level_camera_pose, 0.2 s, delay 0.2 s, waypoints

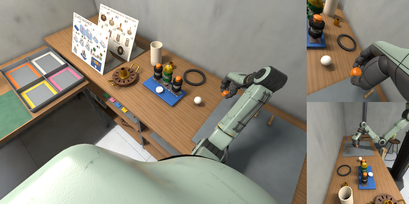R 378 588 462, 1 100 0, 1 0 100, 22, tips 20 35 148, 31 76 150, 7 76 150, -13 52 68. Base. Camera 767, 0 82 57, 100 0 0
R594647365501600500501500600022t500500500i500500500m500500500r500500500 B500500500

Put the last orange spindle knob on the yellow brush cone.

R574639377500600500483500598008t502518495i498492498m500491497
